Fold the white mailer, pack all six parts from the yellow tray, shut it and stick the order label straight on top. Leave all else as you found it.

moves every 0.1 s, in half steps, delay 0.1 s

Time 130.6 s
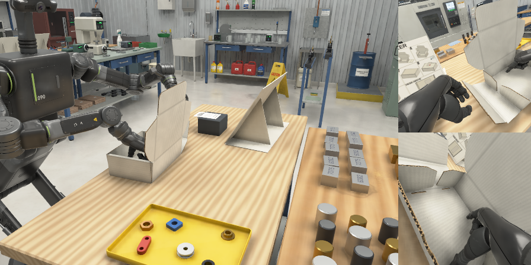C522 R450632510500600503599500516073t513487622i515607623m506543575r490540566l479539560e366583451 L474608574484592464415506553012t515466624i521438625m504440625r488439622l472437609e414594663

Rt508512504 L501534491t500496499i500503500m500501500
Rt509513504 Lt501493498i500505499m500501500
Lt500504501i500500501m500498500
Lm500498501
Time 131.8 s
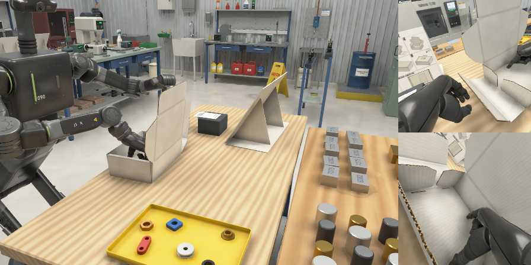C522 R450632509500600503599500516073t515487623i515607623m506543575r490540566l479539560e366583451 L474615572484591463415507553011t515466624i521440626m504440626r488439622l472437609e413596662

R499524497t509515503 L499500494t500503501i500496500m500497500r500497500l500497500
R499526497i498497500 L486504481497506498500t500504501i500495500m500496500r500496500l500496500
R499528497 L473506468493512496500t500504500
R498530499t508516504i498495502 L465508461491516492500
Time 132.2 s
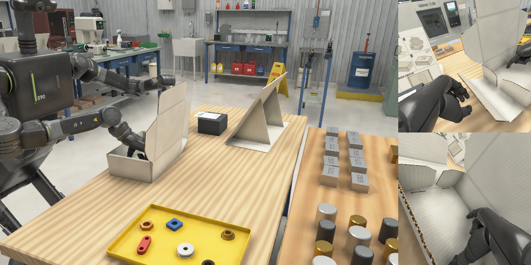C522 R450632509500600503599499516074t516486622i516607623m506543575r490540566l479539560e366583451 L472615570484591462417508555018t515469625i521436626m504437626r488436622l472434609e412597662

R498532499t508517504i498493502 L470504462492518490500m500498500r500499500l500499500
Ri498491503 L482500469490522489500t500505500i500495500m500495500r500495500l500495500
Rt509518505i499490503 L495492478489526488500t500505500m500495500
Ri500488503 L503490483489528488500
